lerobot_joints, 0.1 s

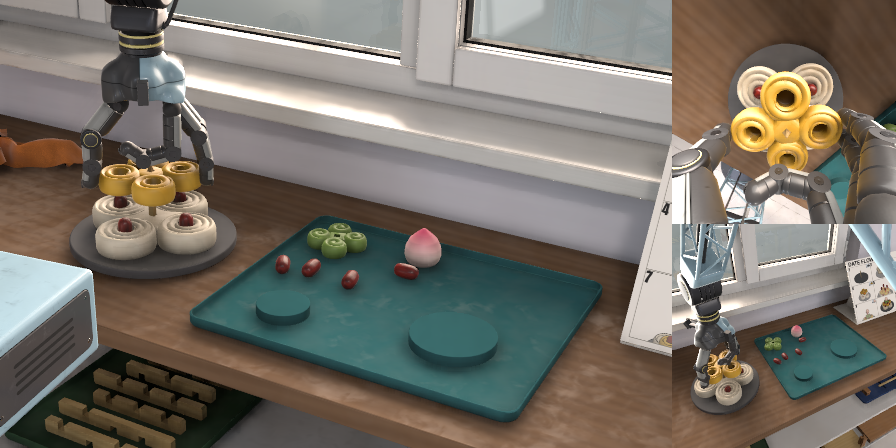R joints -16 41 -6 101 6 38 69, 723 143 115, 0 0 -100, 48 -88 0, 138, tips 0 -80 176, 30 78 180, 0 81 180, -30 -25 119. Torso joints 521. Camera -548 -597 716, 85 31 -42, 35 -94 2
{"j1.pos": -16.4, "j2.pos": 41.2, "j3.pos": -5.8, "j4.pos": 101.1, "j5.pos": 6.2, "j6.pos": 37.9, "j7.pos": 68.6, "grip.pos": 91, "thumb_x.pos": 0.0, "thumb_y.pos": -80.5, "thumb_z.pos": 175.9, "index_x.pos": 30.3, "index_y.pos": 77.9, "index_z.pos": 179.5, "middle_x.pos": 0.0, "middle_y.pos": 80.7, "middle_z.pos": 179.7, "ring_x.pos": -30.3, "ring_y.pos": -25.3, "ring_z.pos": 119.0, "t1.pos": 521.4}

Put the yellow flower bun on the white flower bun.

{"j1.pos": -16.4, "j2.pos": 41.6, "j3.pos": -5.7, "j4.pos": 101.1, "j5.pos": 6.3, "j6.pos": 37.3, "j7.pos": 68.6, "grip.pos": 81, "thumb_x.pos": 0.0, "thumb_y.pos": -68.7, "thumb_z.pos": 178.6, "index_x.pos": 30.3, "index_y.pos": 68.0, "index_z.pos": 181.5, "middle_x.pos": 0.0, "middle_y.pos": 68.3, "middle_z.pos": 182.6, "ring_x.pos": -30.3, "ring_y.pos": -25.3, "ring_z.pos": 118.9, "t1.pos": 521.4}
